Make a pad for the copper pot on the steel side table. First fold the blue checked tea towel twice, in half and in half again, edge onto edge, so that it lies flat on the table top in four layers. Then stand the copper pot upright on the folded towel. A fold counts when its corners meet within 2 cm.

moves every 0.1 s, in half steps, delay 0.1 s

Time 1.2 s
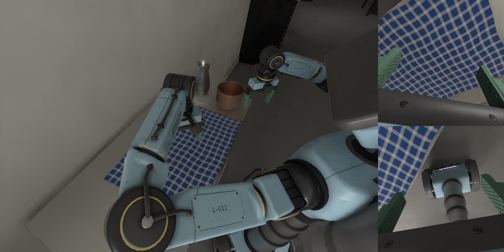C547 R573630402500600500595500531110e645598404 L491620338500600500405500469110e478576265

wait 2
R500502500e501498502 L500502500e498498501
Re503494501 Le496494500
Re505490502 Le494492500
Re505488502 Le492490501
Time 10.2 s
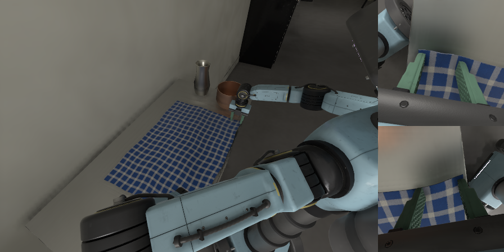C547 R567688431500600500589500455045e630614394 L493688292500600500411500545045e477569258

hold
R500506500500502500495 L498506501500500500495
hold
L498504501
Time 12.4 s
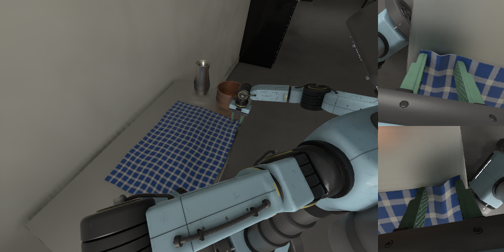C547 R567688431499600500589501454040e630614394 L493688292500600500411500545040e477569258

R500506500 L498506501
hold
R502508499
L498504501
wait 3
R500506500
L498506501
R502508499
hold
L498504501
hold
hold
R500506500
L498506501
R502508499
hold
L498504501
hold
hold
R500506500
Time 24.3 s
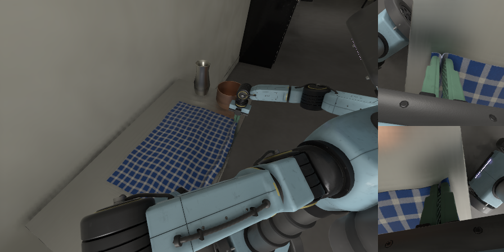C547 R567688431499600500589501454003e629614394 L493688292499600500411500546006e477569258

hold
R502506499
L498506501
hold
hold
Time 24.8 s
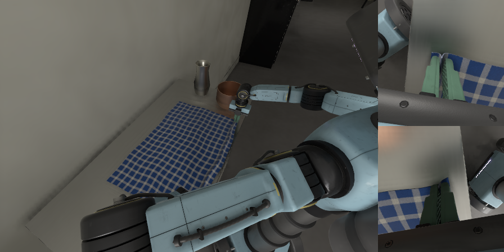C547 R567688431499600500589501454003e630614394 L493688292499600500411500546006e477569258

R501508502 L500504500
hold
hold
L498506501
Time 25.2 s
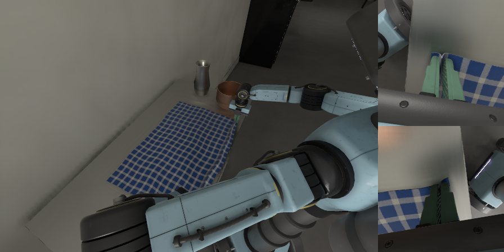C547 R567688431499600500589501454003e629614394 L493688292499600500411500546006e477569258

hold
R502506499 L498504501
hold
hold
R503508501
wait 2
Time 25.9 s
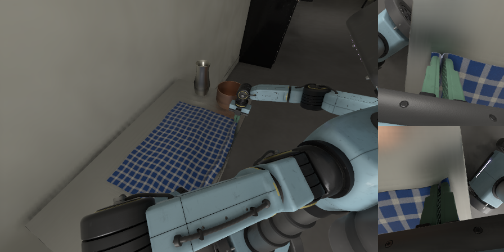C547 R567688431499600500589501454003e629614394 L493688292499600500411500546006e477569258

L500506500
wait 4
L498500501
hold
L500502500500500500495
hold
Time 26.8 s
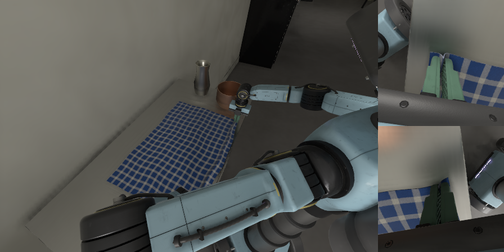C547 R567688431499600500589501454003e629614394 L493688292499600500411500546005e477569258

hold
hold
L499500503500500500507
hold
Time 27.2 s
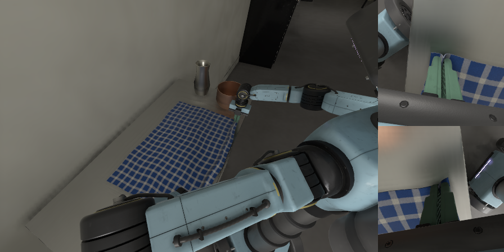C547 R567688431499600500589501454003e629614394 L493688292499600500411500546005e477568258

hold
L500502500
L500502500500500500495
L500500500500500500495
hold
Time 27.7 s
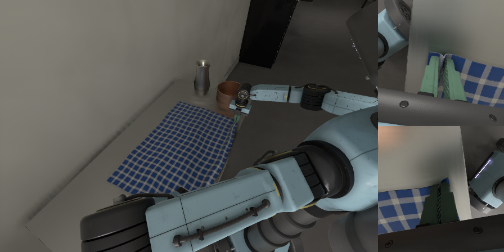C547 R567688431499600500589501454003e629614394 L493688292499600500411499546003e477568258

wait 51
R501504502 L498500501
R499502503 L496500500
R496496501 L494494500499500498500
R493488498 L494486500
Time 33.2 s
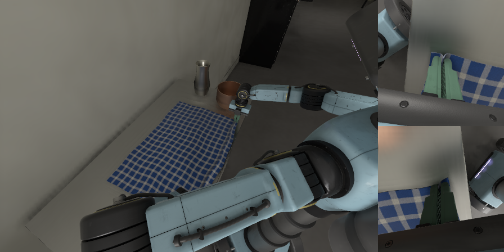C547 R567688431500600500589500454003e629614394 L493688292500600500411500546003e477568258

R491480499 L493480498
R492474501499498498500 L491476499
R491470499 L489470500
R488466496 L487468499
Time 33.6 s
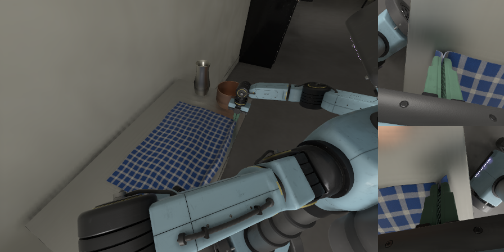C547 R565683431500600500589500455003e628611394 L491683292500600500411500546003e479562258

R485464495501500502500 L482466498
R483462495 L480464497
R483462494503500503500 L476462494
R479462491505500507500 L475460494
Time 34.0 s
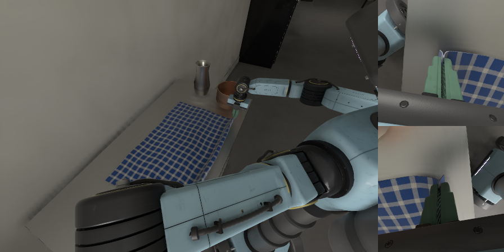C547 R562676430499600500589501455003e628607396 L487675291500600500411500546003e483552259

R480460492503500509500 L473460495
R479458495503500509500 L473462495e524456513
R478456493503500509500 L473462495
R479456491505500509500 L473460495
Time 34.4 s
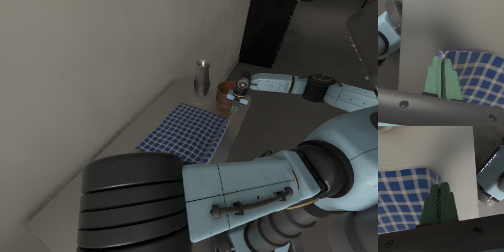C547 R557667428493600504589508455003e630604398 L481667290500600500411500546003e488542262

R482456492505500507500 L475456494
R483456494503500508500 L479456495
R483456494503500508500 L482456492502500499500
R483456494503500508500 L482456492
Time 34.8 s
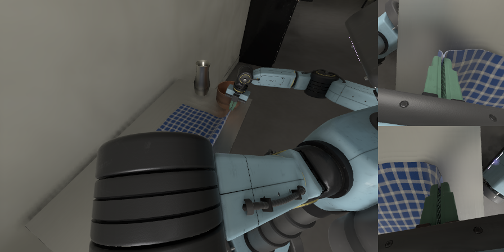C547 R553657427487599507588515455003e631599399 L476657289500600500411500546003e495536257

R482454492502500506500 L484454491504500500500
R483456494504500505500 L484452491505500502500
R485454493505500507500 L483450489505500502500
R486454492503500508500 L484450491507500502500
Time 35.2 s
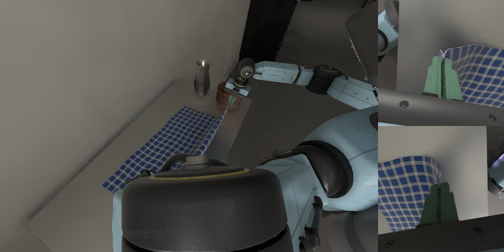C547 R549647425483598509587520456003e631595400 L472647287499600503411498546003e504533249

R488452492502500506500 L486454490507500502500
R490452491503500503500 L488456492507500502500
R493456492503500503500 L493458492507500502500e538542424
R496460495501500504500 L497460492507500502500e537588393
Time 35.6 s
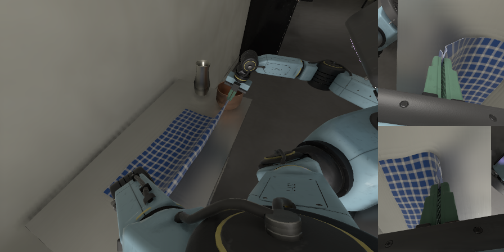C547 R547637423479597511587524456003e631590400 L470637285498600509411494545003e513537237

R500460494501500504500 L499460492505500502500e531612399
R502456493501500504500 L500456496505500502500e524612421
R505454496 L501452502508500504500e517600443
R507452495501500502500 L504452500508500504500e511584462
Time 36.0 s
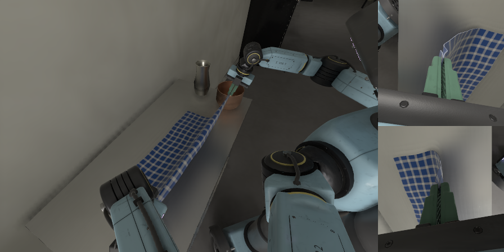C547 R547628422476596512586527457003e633585401 L470627284496599514411490545003e519560219

R509452495501500504500 L508452497507500502500e507572474
R511452494 L509452497507500502500e505564483
R511450496501500502500 L509452497507500502500e504552488
R513452495 L507452495507500502500e504540492
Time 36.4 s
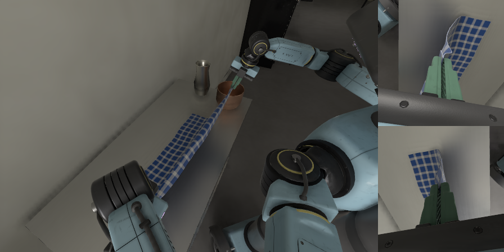C547 R549617420475596513586528457003e635580401 L471617283494598520412486544003e521574214

R513450495501500502500 L509452495507500502500e502530495
R514454493501500502500 L511452496507500502500e502524495
R512452493 L511452496507500502500
R511454494501500502500 L511454494507500502500e499516498
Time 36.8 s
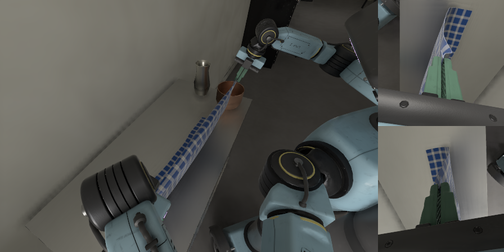C547 R552606419473595513585530457003e637575401 L473606282492597525412482543003e522578213

R512454493 L512456493507500502500e492528501
R516458490503500503500 L514460493507500502500e492522501
R519458489e516482503 L516462492505500502500
R522460490501500502500 L520462491505500502500
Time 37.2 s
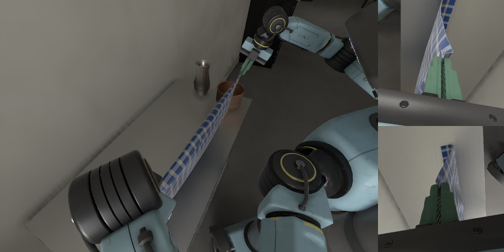C547 R555596417472595515585532457003e640570402 L476596281491595530412478542003e521583213

R522468490 L524466489e498514501
R519462489501500502500e517482500 L522466490503500501500e492514503
R517472489501500502500 L520470491504500500500
R518470491 L517474489
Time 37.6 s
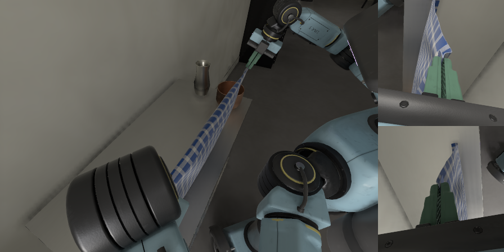C547 R559589415471594515584533457003e644567402 L481589279489594533412476542003e521584213

R519482495 L518482491
R513484495501500502500 L513484495502500499500
R508490497 L508490497
R506492498 L505492496
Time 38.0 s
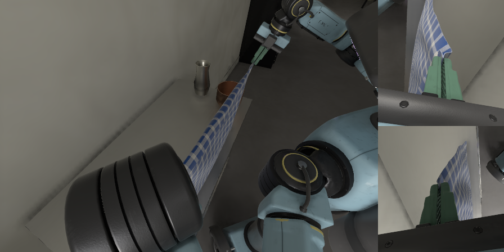C547 R563585414470594516584534457003e646566402 L484585277490593534412475541003e522583213

L504494499
hold
L500500500
hold
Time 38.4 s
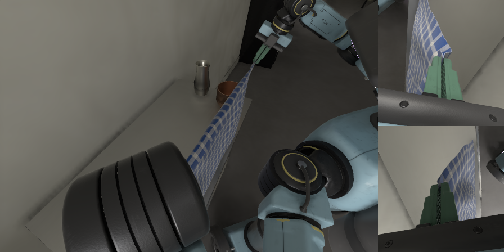C547 R563584413470594515584534457003e647566402 L485584277490593534412475541003e523583213

hold
R500498500
L500500500501500502500
hold
